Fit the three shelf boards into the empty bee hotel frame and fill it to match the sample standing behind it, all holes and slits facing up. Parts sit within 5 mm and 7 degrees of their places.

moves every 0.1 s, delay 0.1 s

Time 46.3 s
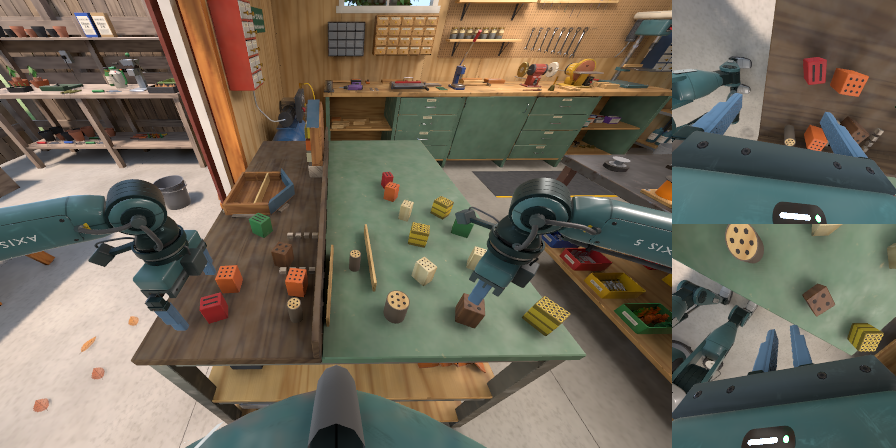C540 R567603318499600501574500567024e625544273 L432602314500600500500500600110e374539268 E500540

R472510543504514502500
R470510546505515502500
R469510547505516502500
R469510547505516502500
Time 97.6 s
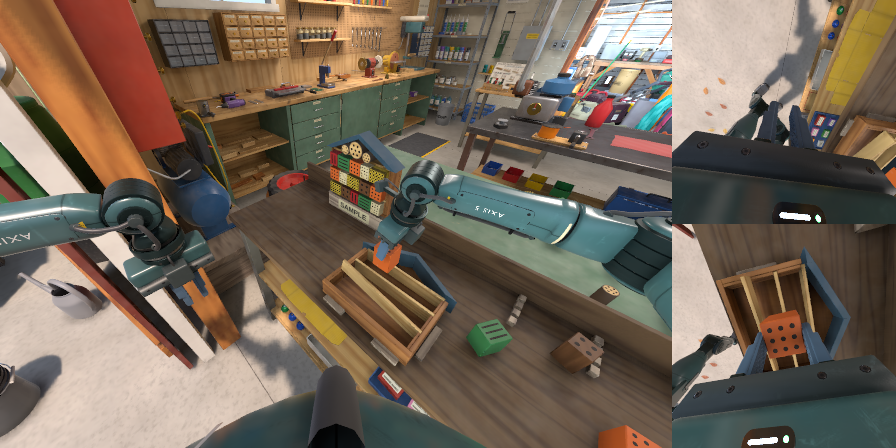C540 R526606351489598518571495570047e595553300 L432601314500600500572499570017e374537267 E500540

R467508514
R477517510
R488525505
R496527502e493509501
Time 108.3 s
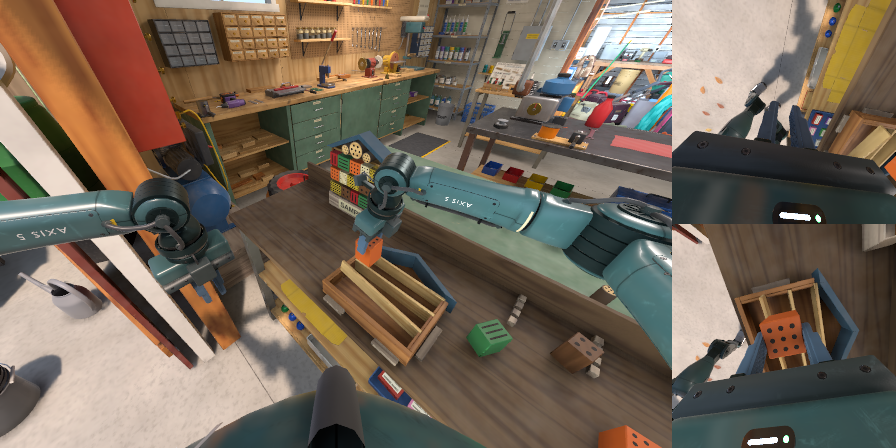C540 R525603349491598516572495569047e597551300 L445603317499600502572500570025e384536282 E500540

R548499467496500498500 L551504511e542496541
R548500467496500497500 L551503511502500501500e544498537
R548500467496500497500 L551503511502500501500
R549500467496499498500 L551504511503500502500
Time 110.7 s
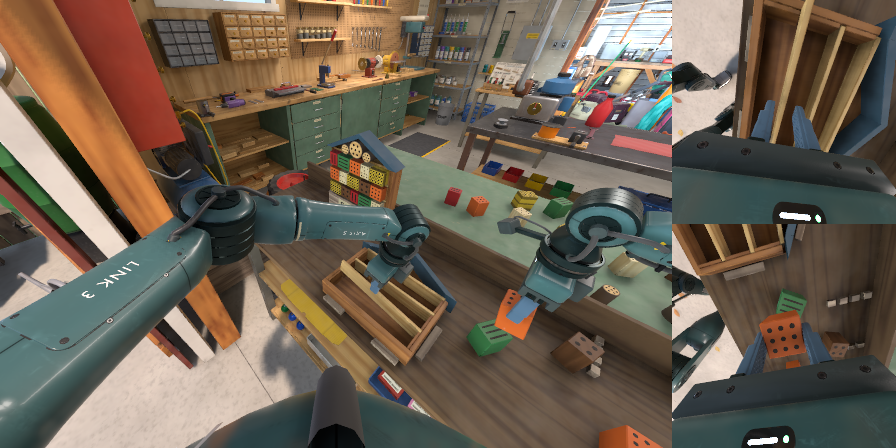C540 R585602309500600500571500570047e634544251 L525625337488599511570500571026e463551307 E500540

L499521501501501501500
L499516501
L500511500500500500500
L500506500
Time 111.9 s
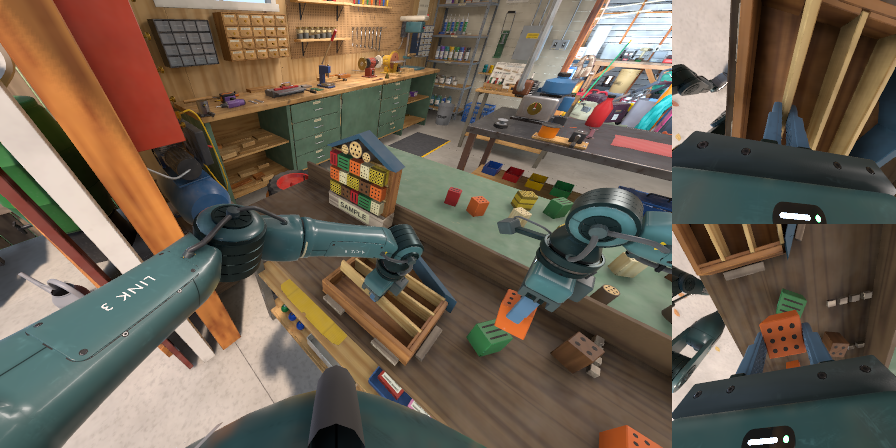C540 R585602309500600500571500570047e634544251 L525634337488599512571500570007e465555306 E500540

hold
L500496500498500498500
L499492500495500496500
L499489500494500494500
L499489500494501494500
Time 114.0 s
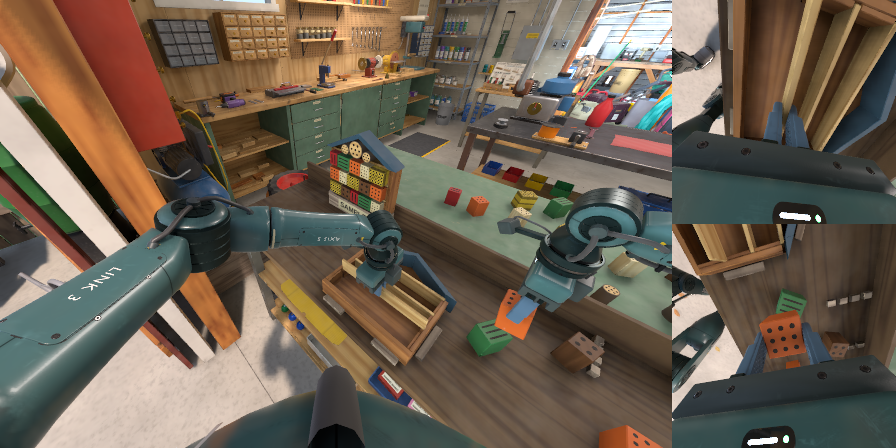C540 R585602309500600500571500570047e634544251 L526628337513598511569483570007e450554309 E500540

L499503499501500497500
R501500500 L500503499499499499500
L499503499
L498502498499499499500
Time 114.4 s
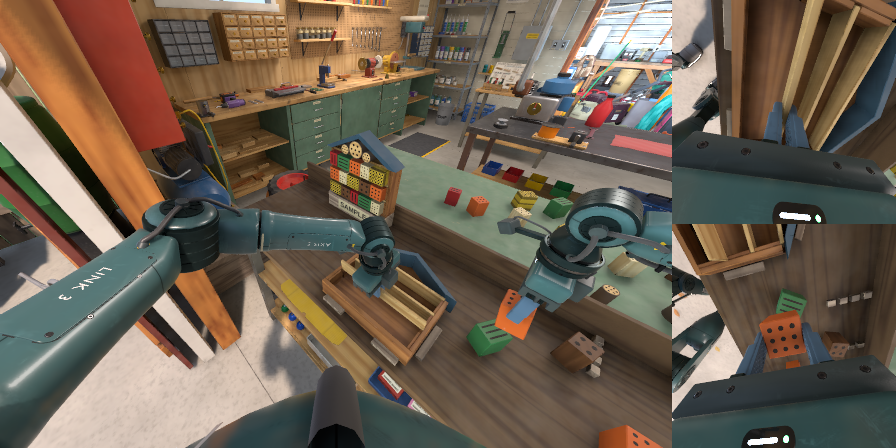C540 R585602309500600500571500570047e634544251 L526629337516598513568480570007e448554309 E500540

L498502498498498499500
hold
L500502499
L499502500499500500500
L499503501498500501500
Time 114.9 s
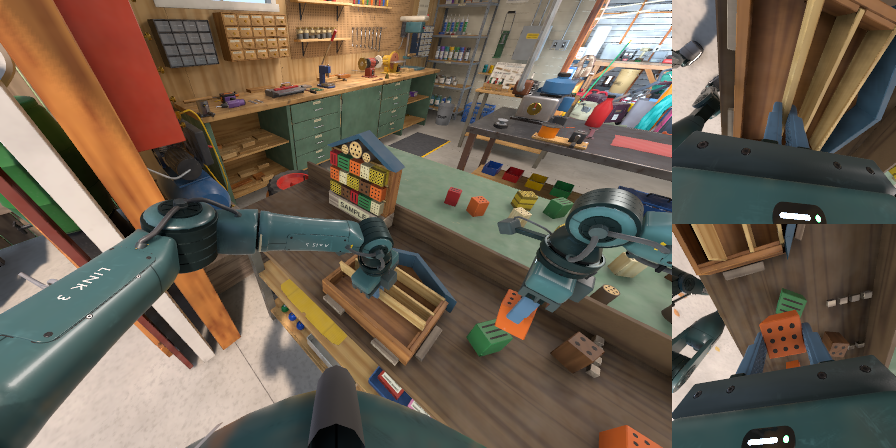C540 R585602309500600500571500570047e634544251 L525629336516598512567480571007e448555309 E500540

L499503503498500502500
L498504503499500503500
L498504502500501502500
hold
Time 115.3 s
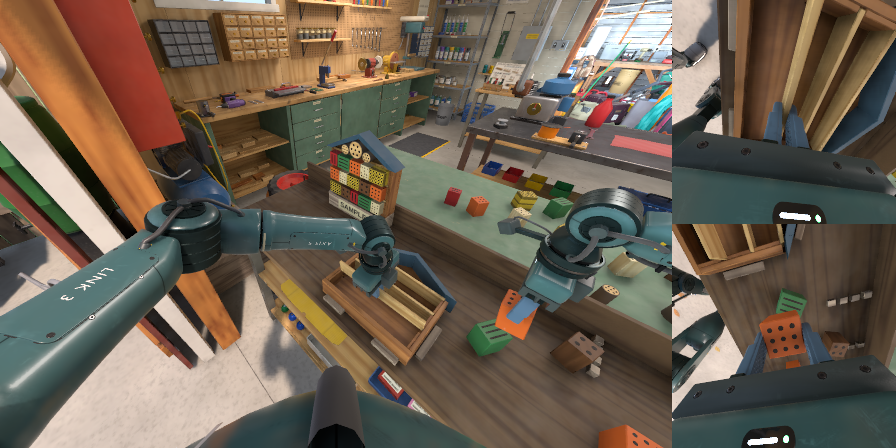C540 R585602309500600500571500570047e634544251 L525629337513599510568483571007e450555309 E500540

L497505501501502502500
hold
L496505500501502502500
hold
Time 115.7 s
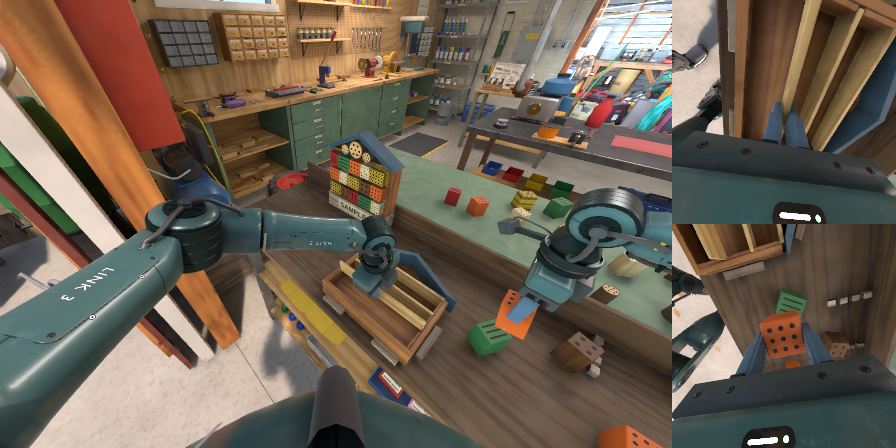C540 R585602309500600500571500570047e634544251 L525629337513599511569483570007e449554309 E500540

L496505500500502502500
L498505500499502503500
L499503501496501506500
L500504501493500508500
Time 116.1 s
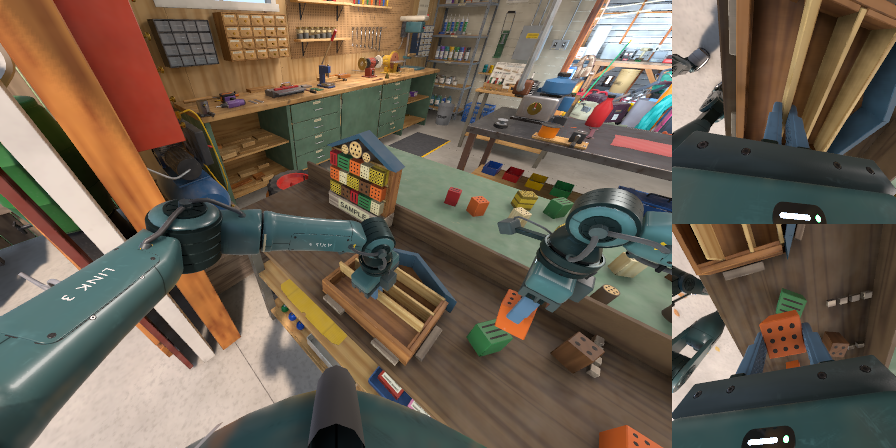C540 R585602309500600500571500570047e634544251 L524630336511599510571485569007e451555309 E500540

L501505501492500509500
L502505501494500507500
L501502500496500504500
L501500500
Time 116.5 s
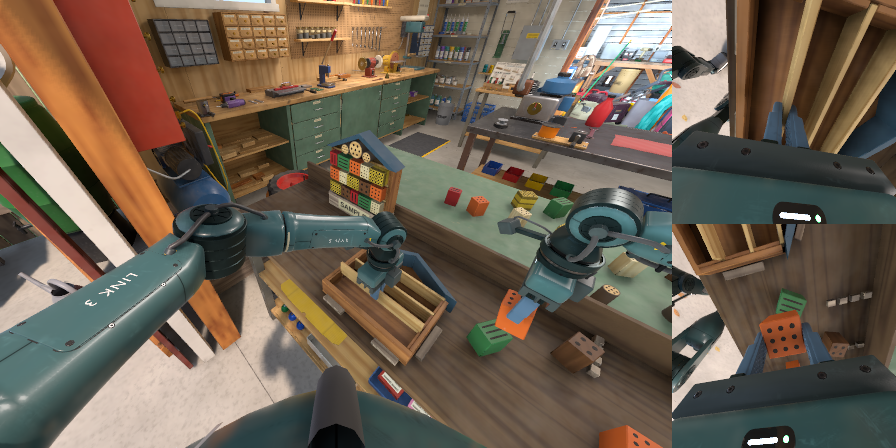C540 R585602309500600500571500570047e634544251 L525632337500600500571500570007e460556307 E500540

hold
hold
L500500500
hold
L500503500
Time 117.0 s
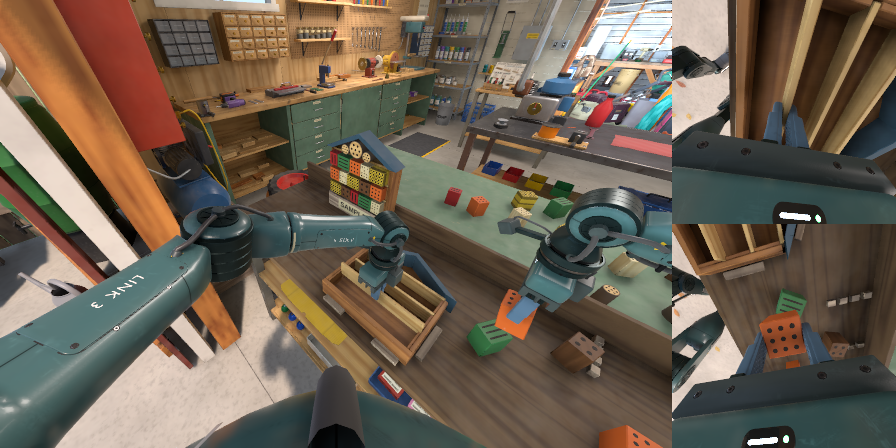C540 R585602309500600500571500570047e634544251 L525632337499600499571501570007e460556307 E500540

L500510501
L501514501
L501515500
L501512500
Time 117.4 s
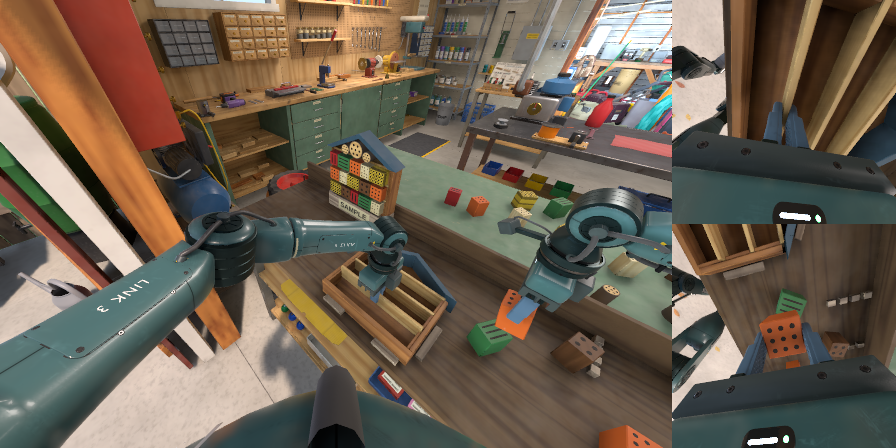C540 R585602309500600500571500570047e634544251 L525637337499600499571501570007e462559306 E500540

L500509501
L500506501
hold
L501502500501500500514
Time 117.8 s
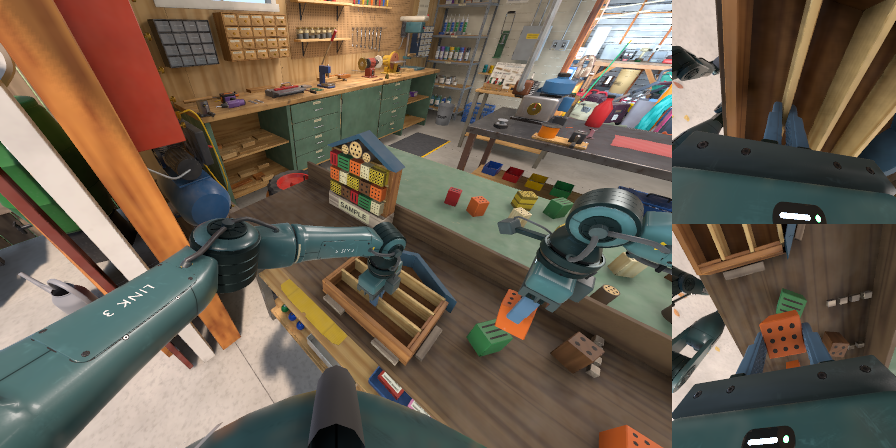C540 R585602309500600500571500570047e634544251 L525639337499600499571501570007e462560306 E500540

L501502500501500500510
hold
hold
hold
hold
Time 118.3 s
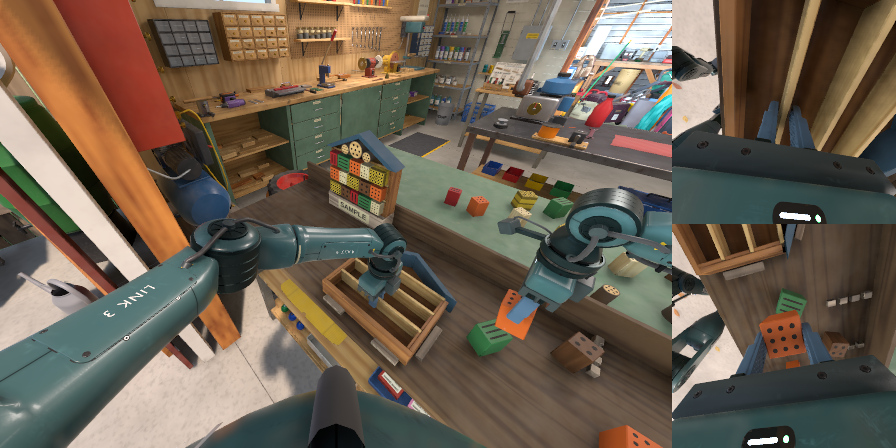C540 R585602309500600500571500570047e634544251 L525640337499600500571501570017e462561305 E500540

L500495500
L499488500
L499480500
L500472500
L499465500
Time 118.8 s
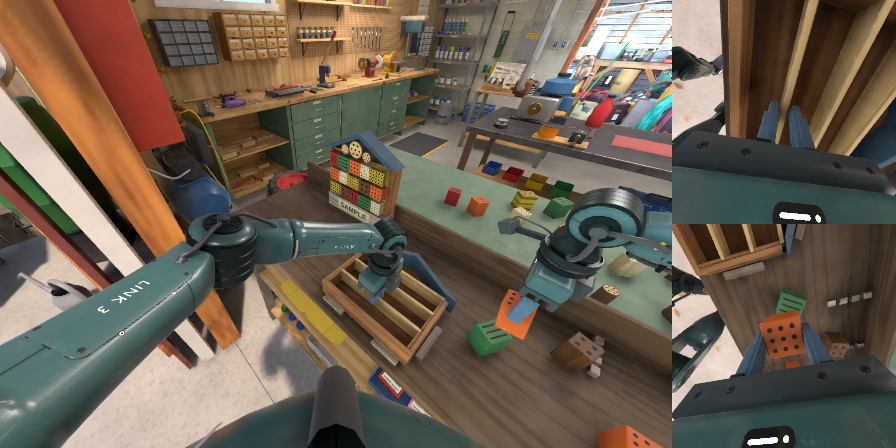C540 R585602309500600500571500570047e634544251 L525634337499600500571501570017e460556307 E500540

L496460499
R492500503501500501500 L485463496
R479501508503500502500e496500515 L471470494
R466503514505500502500 L458481491
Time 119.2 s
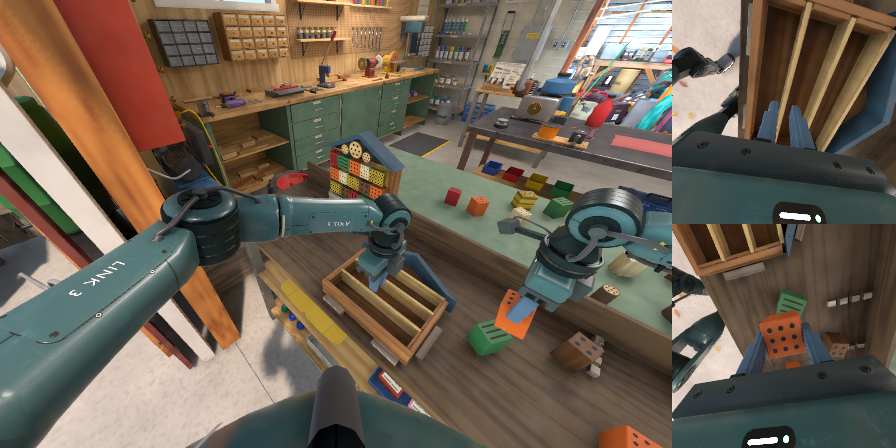C540 R583602310499600501571500570047e633544254 L521618336500600500571500571017e451547310 E500540

R456504518506499503500 L451488489
R451505519506499504500 L447491488
R449505521507499505500 L446492488
R453506520507500504500 L446492488
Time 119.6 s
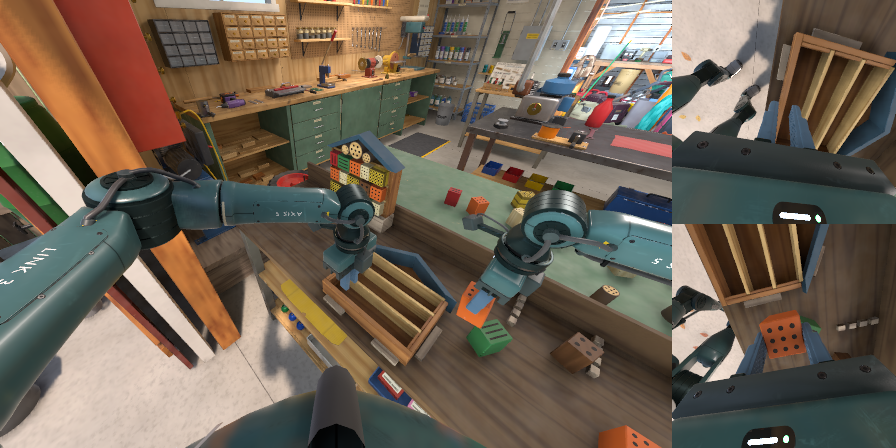C540 R565604317494599509571497571047e627548268 L501613331500600500571500571017e428543309 E500540

R457508517507500504500 L446492488
R466514513506500503500 L446492488e450490482
R479521508 L447492488e451491478
R490525504501500501500 L447492488e452493474
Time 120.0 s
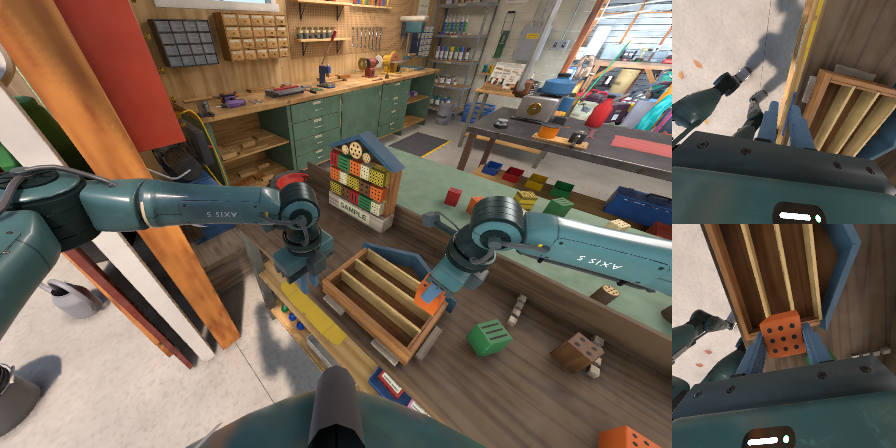C540 R549610323490598518571494570047e620554279 L479609326500600500571500571017e407540301 E500540

R497525501 L447493488e456494471
R500520500e499505500 L446492488e456494466
L447492488500501500500e459496463
L447492488e461496459
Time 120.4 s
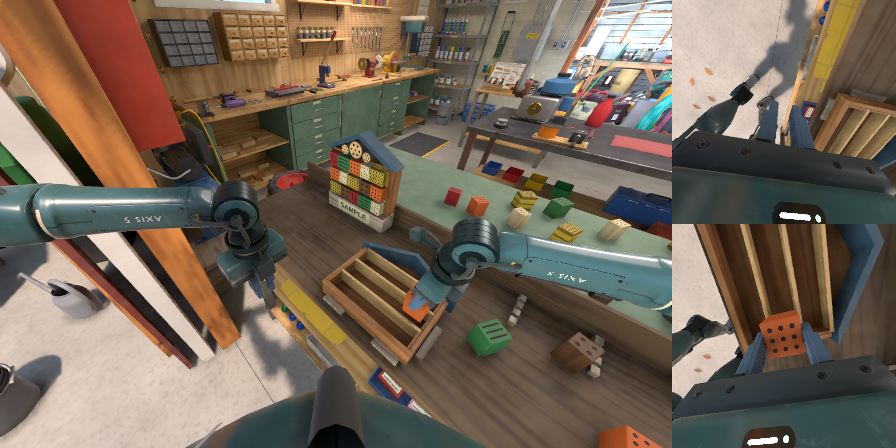C540 R547619324489598518571495570047e619556279 L457605320500600500571500571017e388537287 E500540

L448493488
R500500500 L453493489
L461493492
L476496494
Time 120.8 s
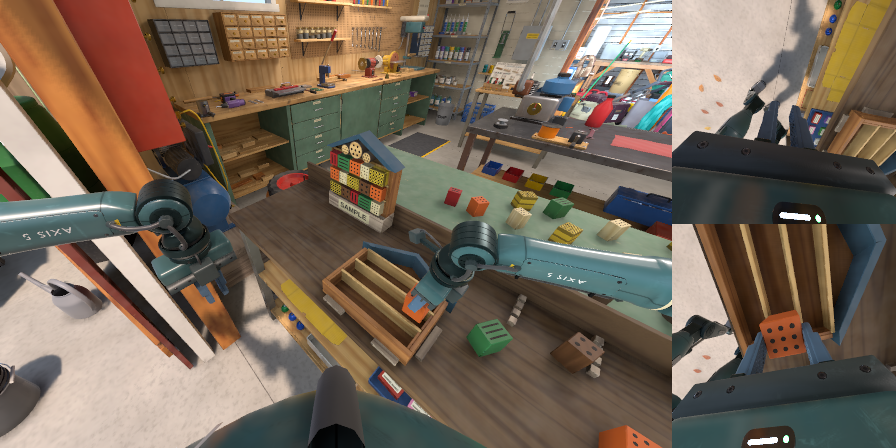C540 R547619324489598518571495570047e619556279 L436602315501600500571499570017e376537270 E500540

L489498498
hold
hold
hold
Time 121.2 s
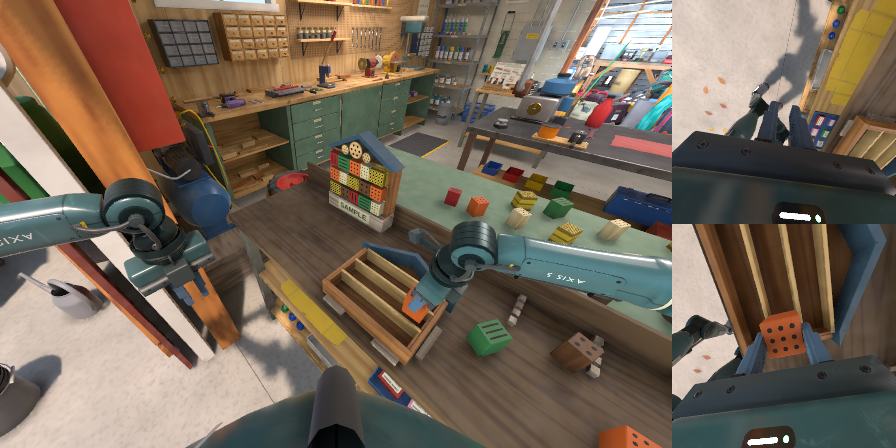C540 R547619324489598518571495570047e619556279 L432602314500600500571500570017e374537268 E500540

R501500499
R502502499
R502504499501501500500
R502505498
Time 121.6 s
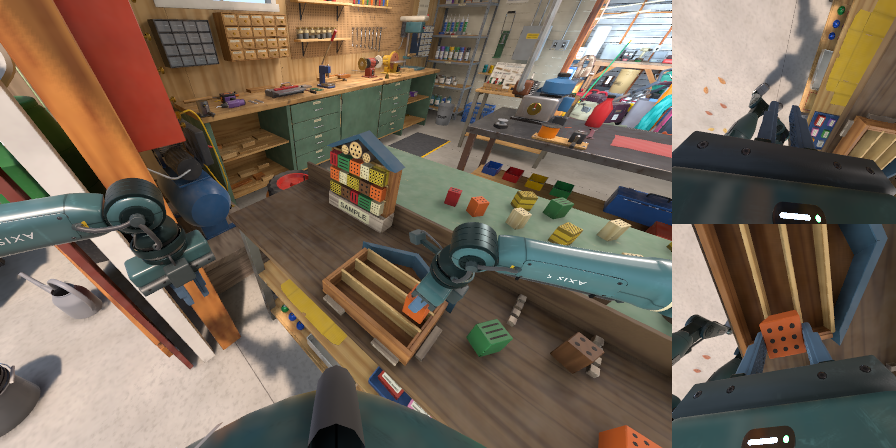C540 R548620324489598519571494570047e619556278 L432602314500600500571500570017e374537268 E500540

R502505498
R501505499
R500504500
R498503499
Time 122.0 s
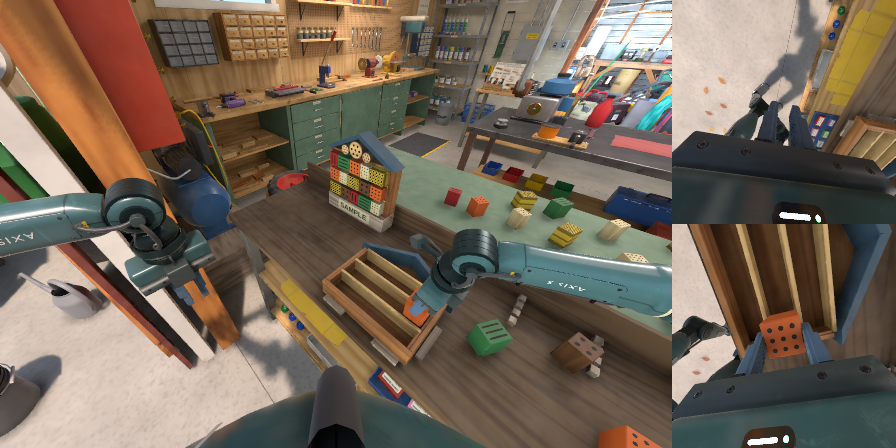C540 R548622323489598519571494570047e620557278 L432602314500600500571500570017e374537268 E500540

R498502498
R499504499499500501500
R501505500
R501505500499500501500
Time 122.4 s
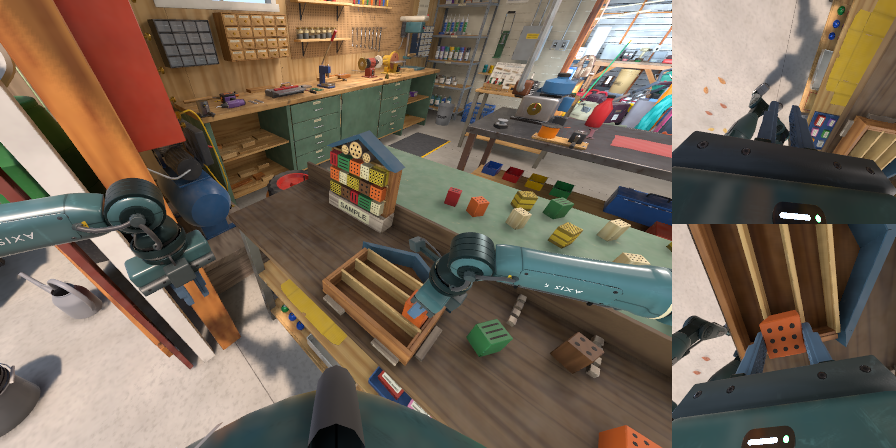C540 R548624323488598518571495570047e619558278 L432602314500600500571500570017e374537268 E500540

R502504500498500502500
R502504500
R502505500498500502500
R501506500
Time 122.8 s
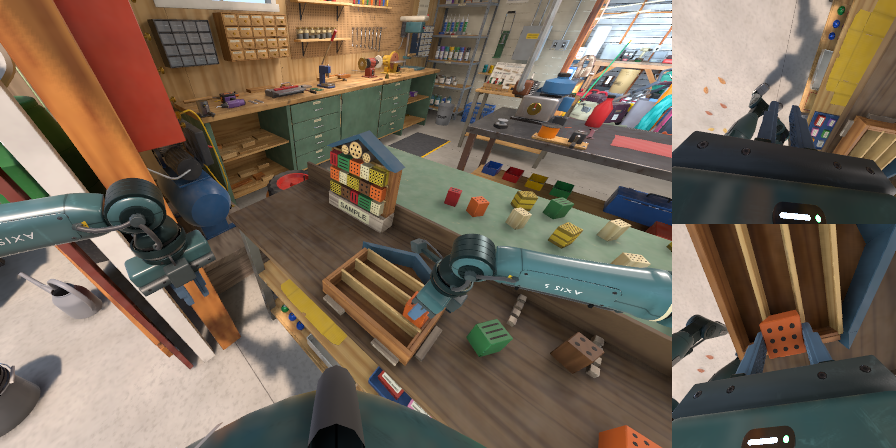C540 R548626323486598516571499570047e620558277 L432602314500600500571500570017e374537268 E500540

R501505501499500501500
R501505500499500501500
R501505500
R501505500
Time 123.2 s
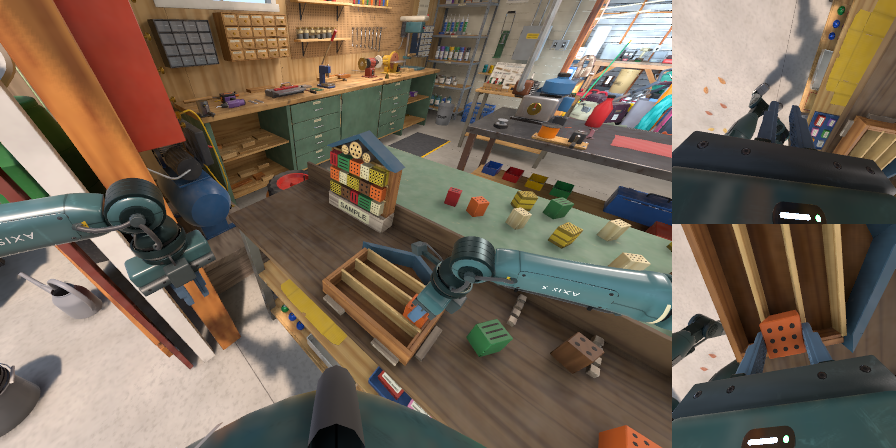C540 R549629323485598514572501570047e620559276 L432602314500600500571500570017e374537268 E500540

R500505500
R500506500
R500506500
R500505500
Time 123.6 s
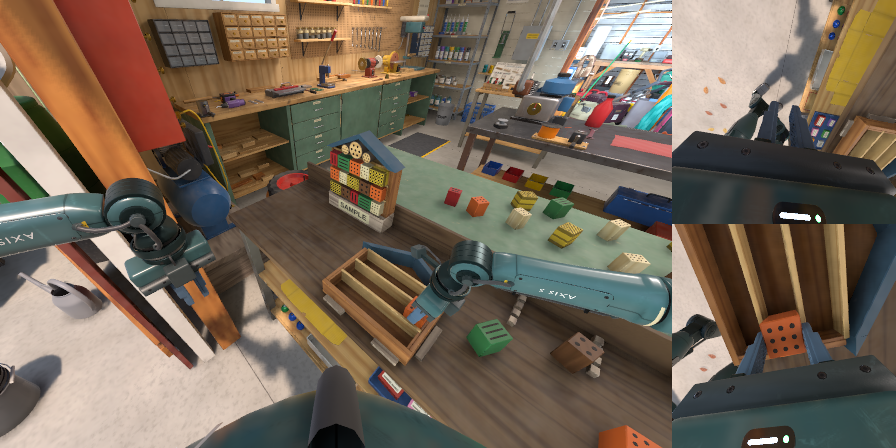C540 R549631323485598514572501570047e620560277 L432602314500600500571500570017e374537268 E500540

R499505499
hold
R500502500
hold
hold
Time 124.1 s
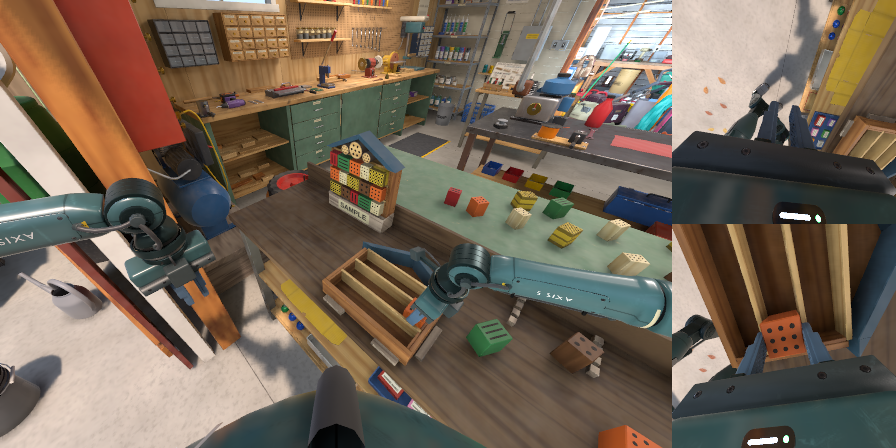C540 R549632323485598515572501570047e619561277 L432602314500600500571500570017e374537268 E500540

R500500500
hold
hold
hold
R500499500
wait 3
R500500500500500500514
R500500500500500500509
hold
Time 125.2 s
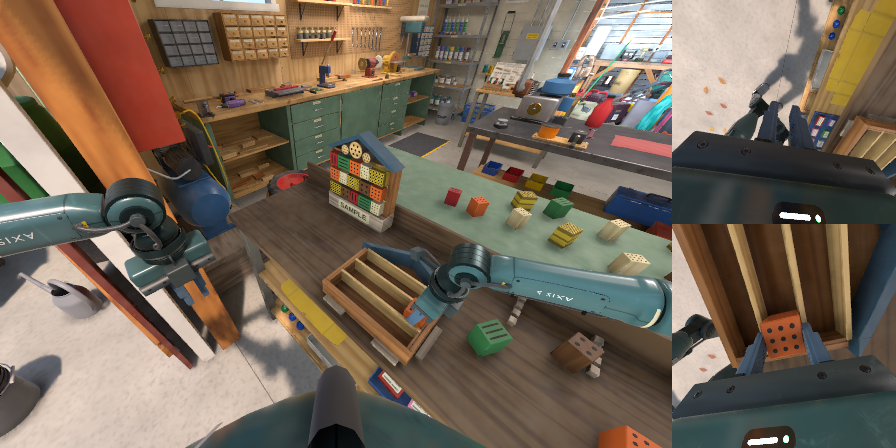C540 R549632323485598514572501570054e619561277 L432602314500600500571500570017e374537268 E500540

hold
hold
R500496500
R500489500
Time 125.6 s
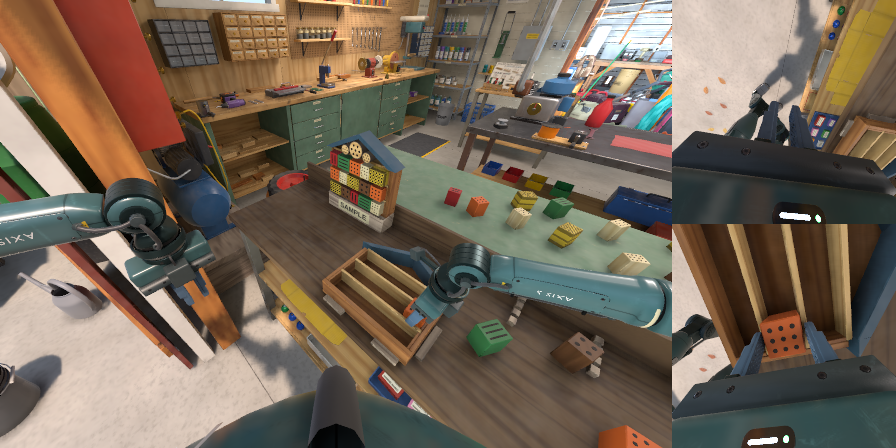C540 R549632323485598514572501570056e619561277 L432602314500600500571500570017e374537268 E500540

R500479500
R501469499
R509463496499500498500
R519461492496500496500
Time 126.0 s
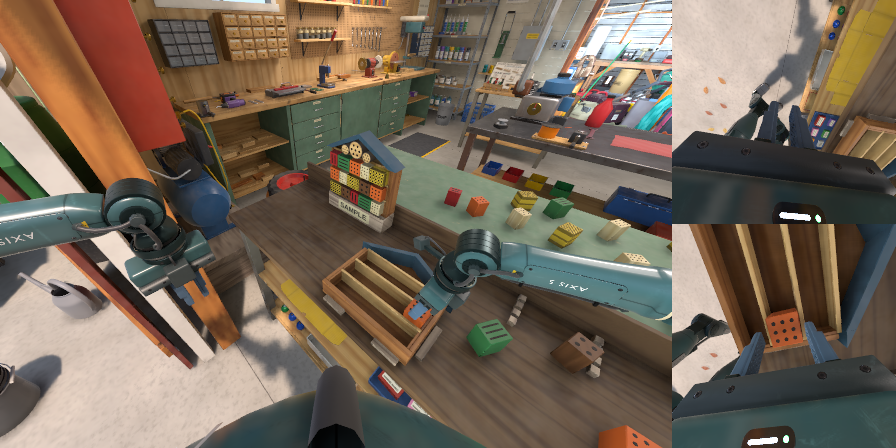C540 R550620322486598514572500570056e622556276 L432602314500600500571500570017e374537268 E500540

R530462487493500494500
R538464484492500492500
R538471484492500491500
R531477487493500493500
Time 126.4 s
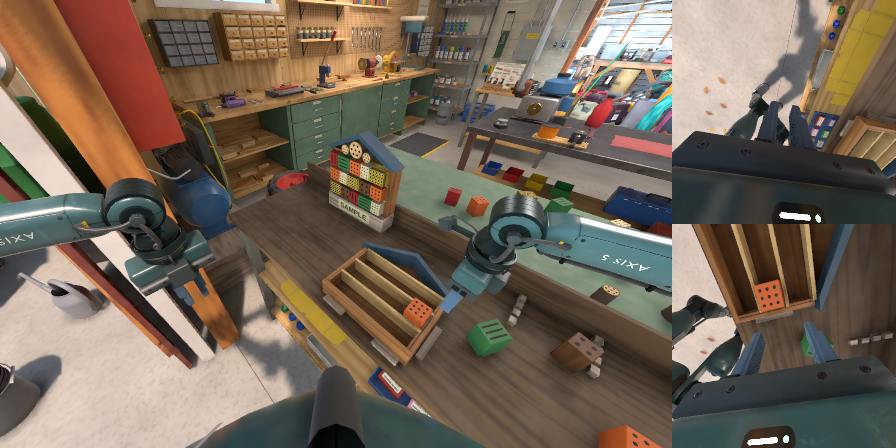C540 R564605317496600505572500570056e627549269 L432602314500600500571500570017e374537268 E500540

R519486492495500496500
R508495497
hold
R500500500
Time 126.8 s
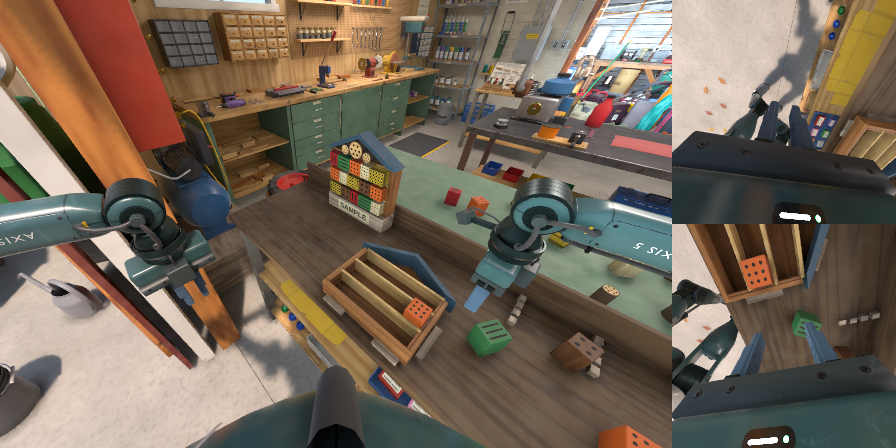C540 R569602315499600500572500570056e628547267 L432602314500600500571500570017e374537268 E500540

hold
B497498496
B489493486
B479486472
R502500498 B468480459
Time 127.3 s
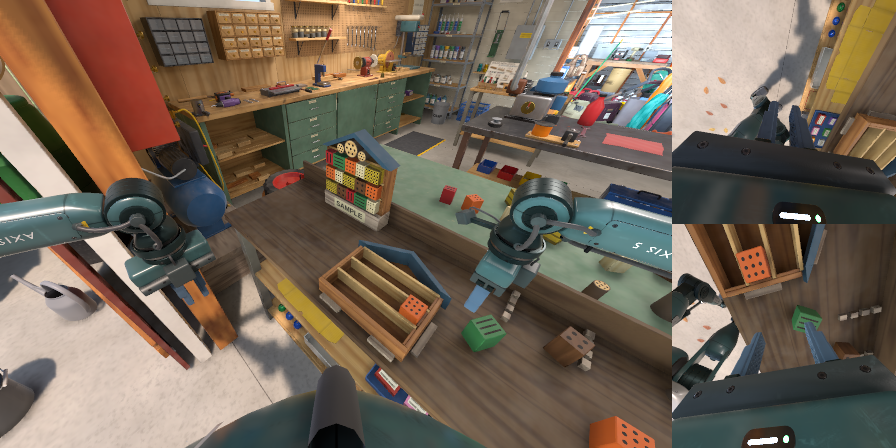C540 R569602314500600500572500570056e629547267 L432602314501600500571500570017e375537267 E500540

B460476449
B453472440
B448470434
B444468429
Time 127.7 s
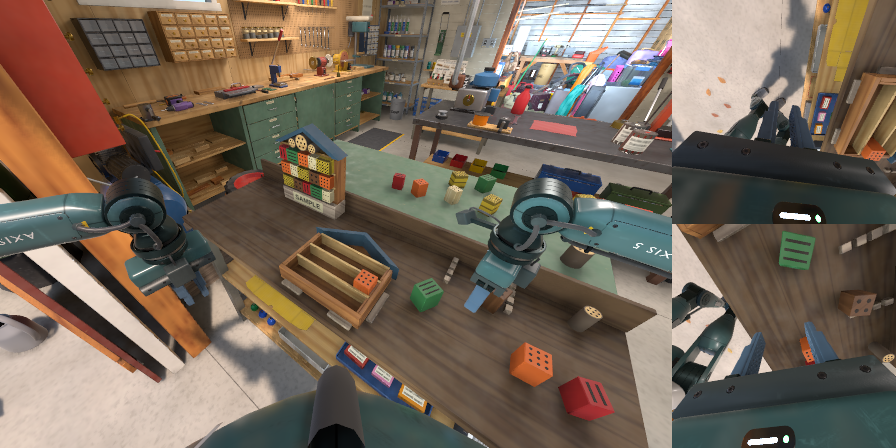C540 R569602315500600500572500570056e628547267 L432602314500600500571500570017e375537267 E500540

B443468428
B445469430
B450471436
B456474443
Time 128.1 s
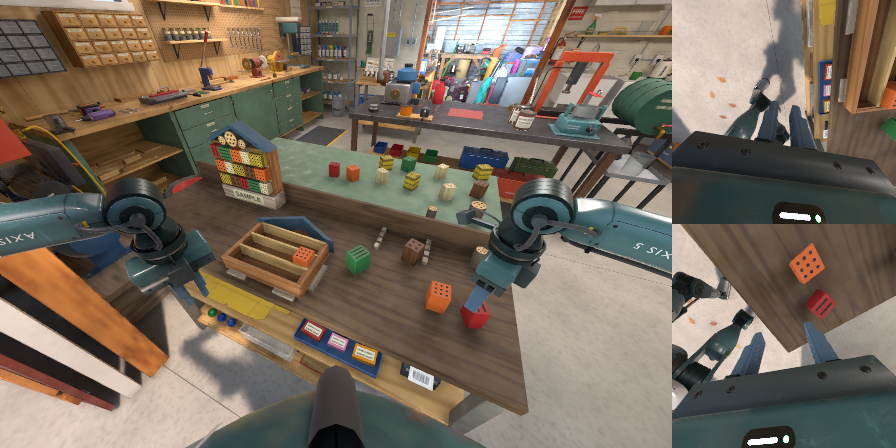C540 R569602315499600500572500570056e628547267 L432601314500600500571500570017e374537268 E500540

B463477452
B472483463
B481488476
B492495488
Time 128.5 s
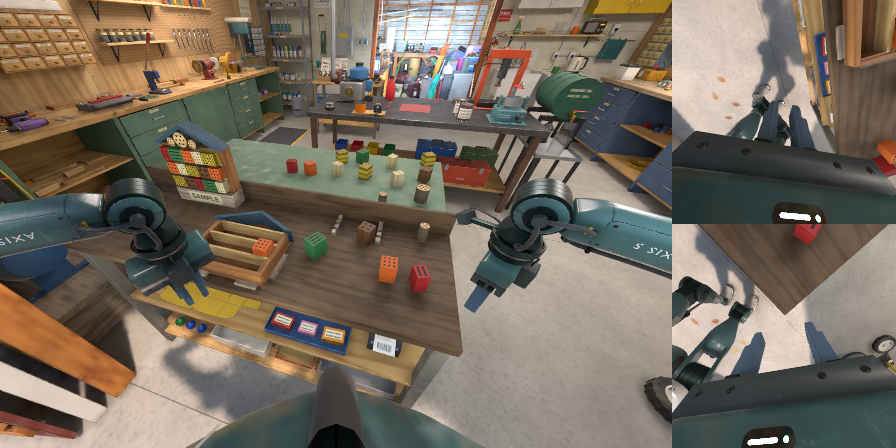C540 R569602315499600501572500570056e627547268 L432601314500600500571500570017e374537268 E500540

B499497494
B503496489
B503491480
B503486469
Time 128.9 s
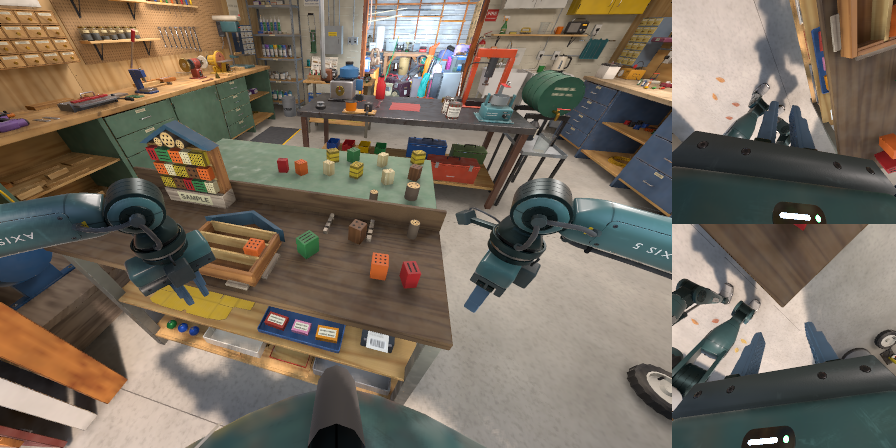C540 R569602315500600500572500570056e628547267 L432602314500600500571500570017e375537268 E500540

B504482460
B505479452
B506476445
B507472437
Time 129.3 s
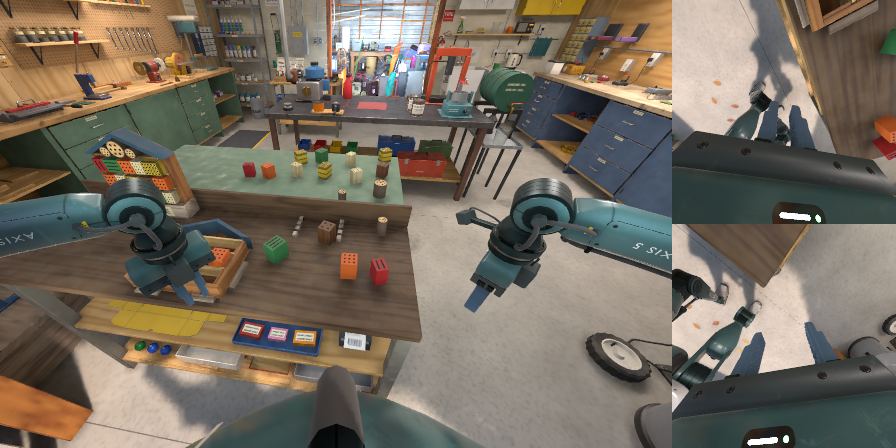C540 R569602315500600500572500570056e628547267 L432602314500600500571500570017e375537268 E500540

B507469431
B507468427
B507466423
B508464419
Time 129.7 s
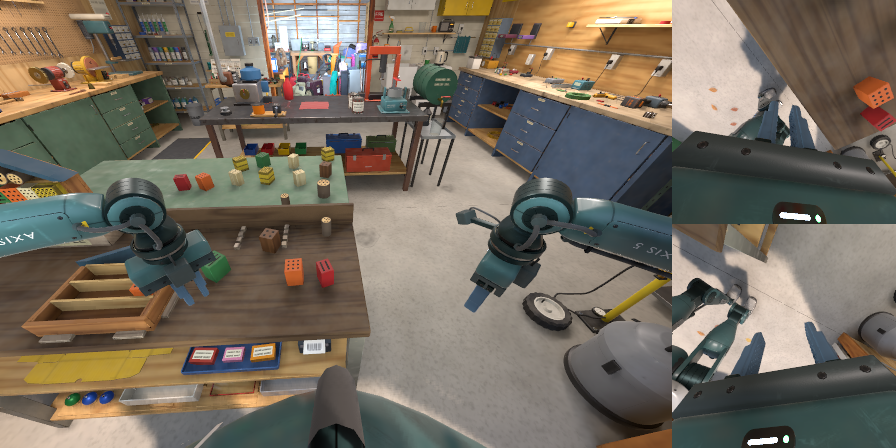C540 R569602315500600500572500570056e628547267 L432602314500600500571500570017e375537268 E500540

B508464418
B508463416
B508463415
B508463416
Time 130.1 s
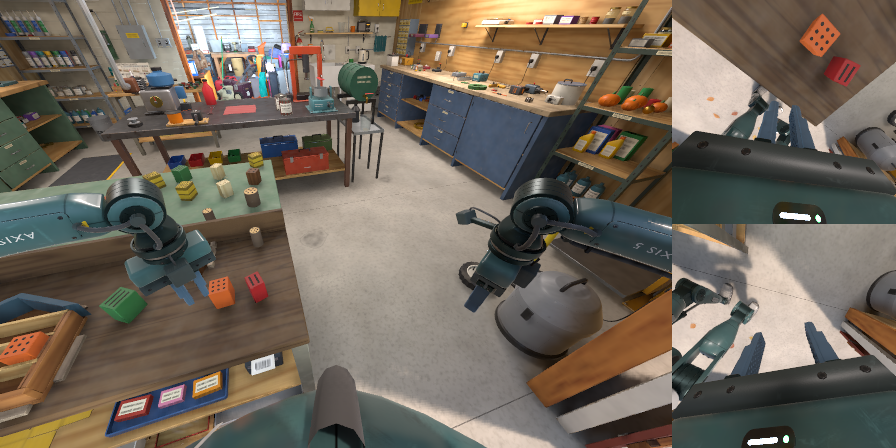C540 R569602315499600500572500570056e628547267 L432602314500600500571500570017e375537268 E500540

B508465419
B508465421
B508467425
B507469431
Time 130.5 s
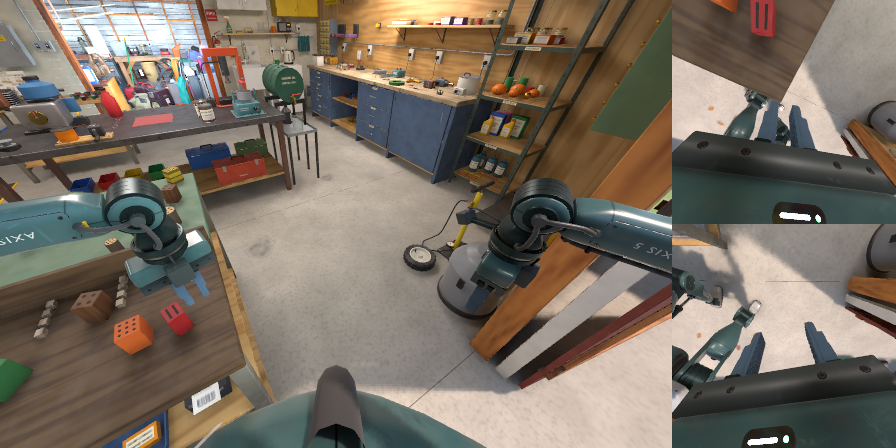C540 R569602315499600500572500570056e628547267 L432602314500600500571500570017e374537268 E500540

B507472437
B506476444
B505479450
B504482459
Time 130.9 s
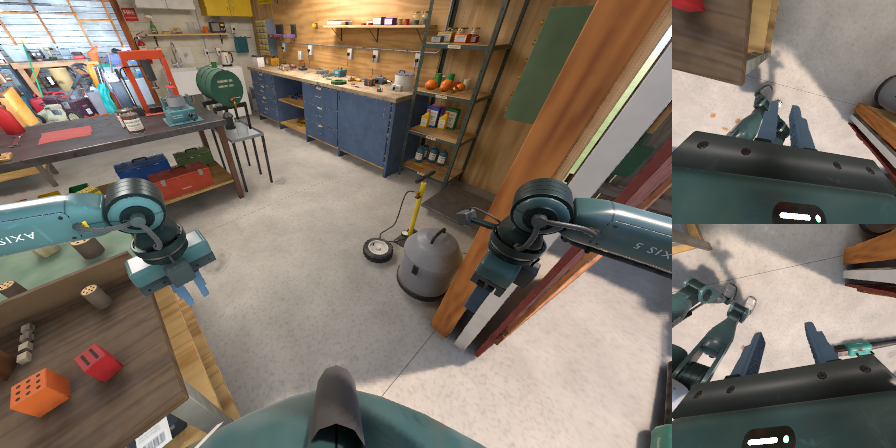C540 R569602315499600500572500570056e628547267 L432602314500600500571500570017e374537268 E500540

B504486468
B503490476
B502494486
hold
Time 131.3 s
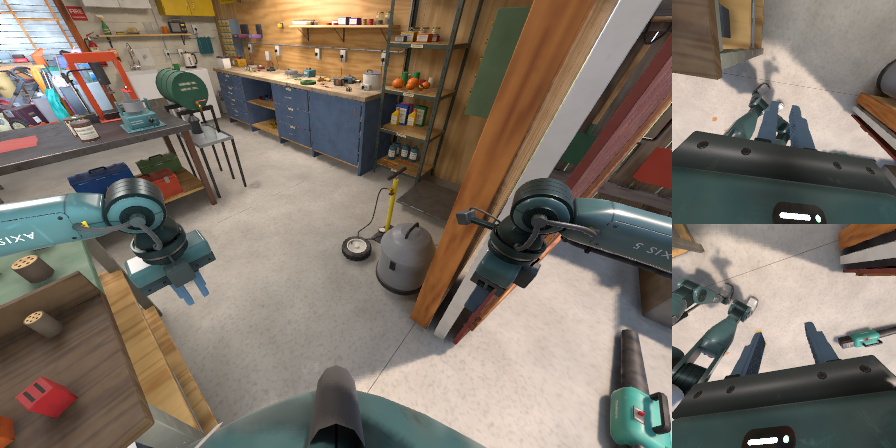C540 R569602315499600500572500570056e628547267 L432602314500600500571500570017e374537268 E500540

B504499502
B508499506
B514498510
B520497514
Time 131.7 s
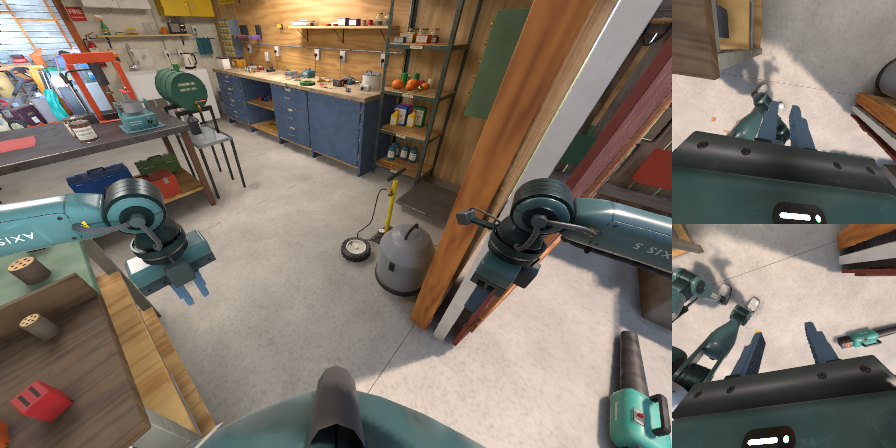C540 R569602315499600500572500570056e628547267 L432602314500600500571500570017e374537268 E500540

B525496518
B530495522
B535494526
B540493529
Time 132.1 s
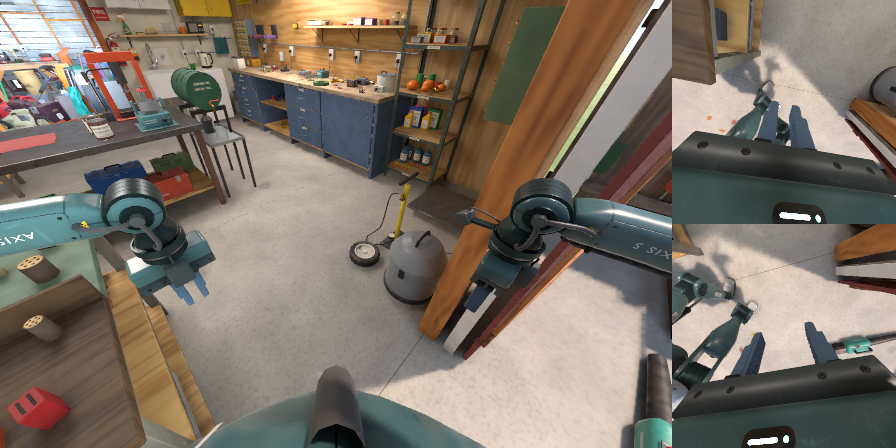C540 R569602315499600500572500570056e628547267 L432602314500600500571500570017e374537268 E500540

B545493533
B548493536
B552492538
B556492541
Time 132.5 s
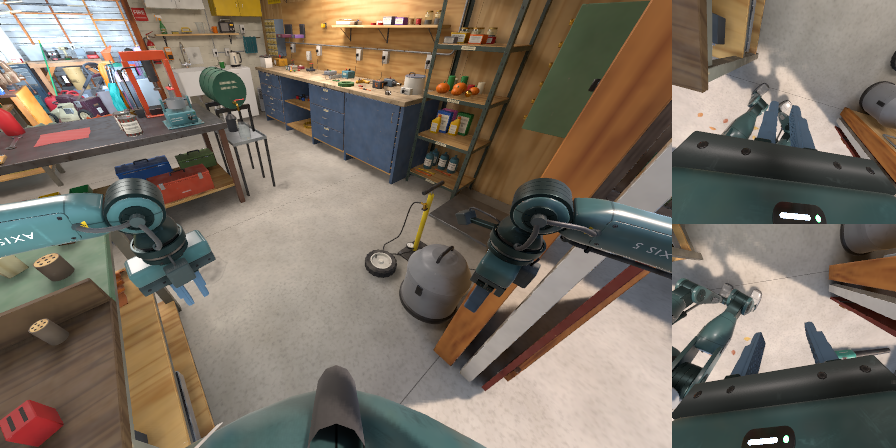C540 R569602315500600500572500570056e628547268 L432602314500600500571500570017e374537268 E500540

B560491544
B563491546
B567491549
B569491550
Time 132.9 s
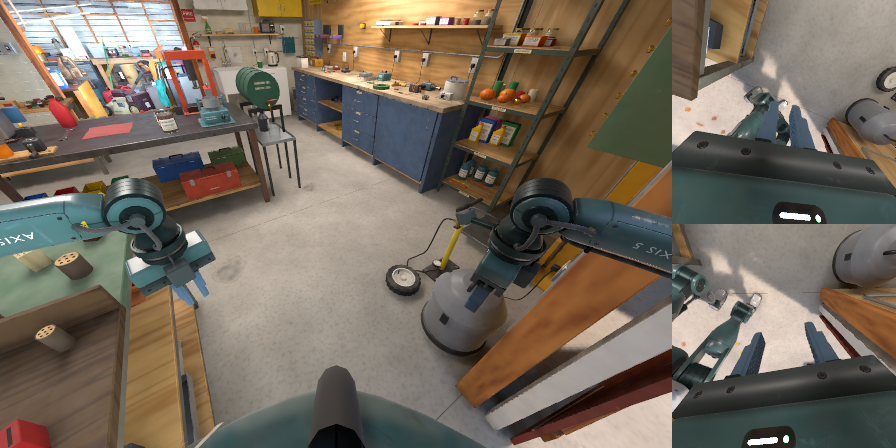C540 R569602315499600500572500570056e628547267 L432602314500600500571500570017e374537268 E500540

B571491552
B572490553
B575490555
B576490555
